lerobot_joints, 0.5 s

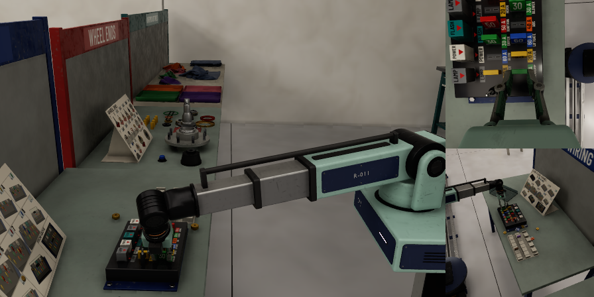R joints -15 83 120 121 -29 -91 107, 722 67 918, 0 -50 -86, -100 1 -1, 28. Torso joints 709. Base. Camera 556 1092 1578, 0 -95 -32, -100 -1 2
{"j1.pos": -15.2, "j2.pos": 83.0, "j3.pos": 120.2, "j4.pos": 120.8, "j5.pos": -29.2, "j6.pos": -91.4, "j7.pos": 107.0, "grip.pos": 29, "t1.pos": 709.4, "forward.pos": 0.0, "left.pos": 0.0, "turn_left.pos": 0.0}

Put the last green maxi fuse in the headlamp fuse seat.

{"j1.pos": -15.1, "j2.pos": 83.1, "j3.pos": 120.0, "j4.pos": 120.6, "j5.pos": -28.9, "j6.pos": -91.4, "j7.pos": 106.9, "grip.pos": 39, "t1.pos": 709.7, "forward.pos": 0.0, "left.pos": 0.0, "turn_left.pos": 0.0}
